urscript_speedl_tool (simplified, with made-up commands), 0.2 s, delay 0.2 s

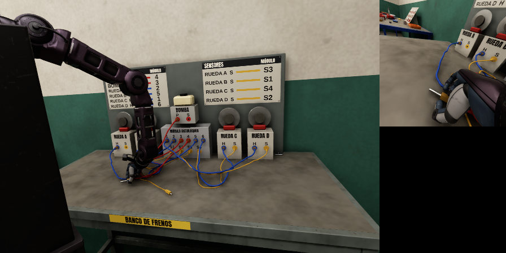R -303 419 854, -41 90 -14, -38 -4 92, 15, tips 14 20 91, 14 59 92, 5 37 63, -9 34 55, -18 33 50. Base. Camera 423, -2 22 97, 100 7 0

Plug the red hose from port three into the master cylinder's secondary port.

speedl(in_tool([0.000, 0.000, 0.000, 0.00, 0.00, 0.00]), a=5)
rq_move(206)
set_thumb([0.000, 0.000, 0.000])
set_index([0.000, 0.000, 0.000])
set_middle([0.000, 0.000, 0.000])
set_ring([0.005, -0.001, -0.001])
set_little([0.000, 0.000, 0.000])
set_base([0.000, 0.000, 0.00])
